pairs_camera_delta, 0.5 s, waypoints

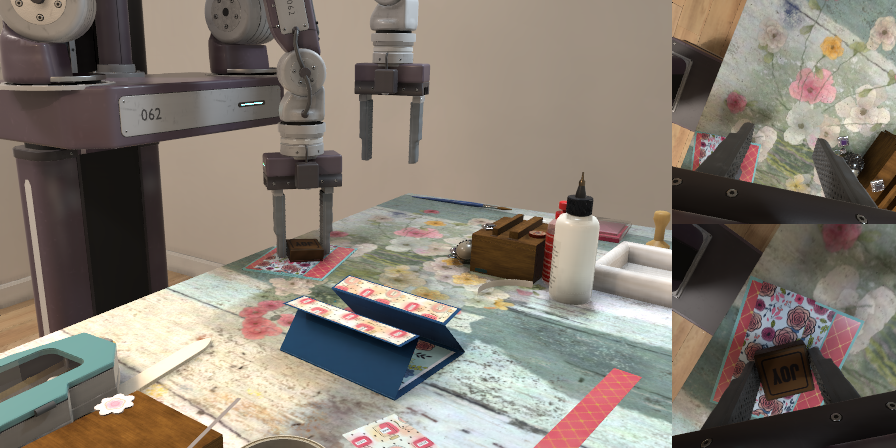R -50 35 967, 0 96 27, 97 -6 23, 56. L 88 -115 1034, -1 96 27, 94 10 -34, 68. Camera 315, 0 -96 -27

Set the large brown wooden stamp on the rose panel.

R: position x=+0 y=-17 z=-5 rotation rx=+0.4 ry=-0.1 rz=+0.3 grip=+22 | L: position x=+0 y=+0 z=-1 rotation rx=+0.2 ry=-0.6 rz=-0.3
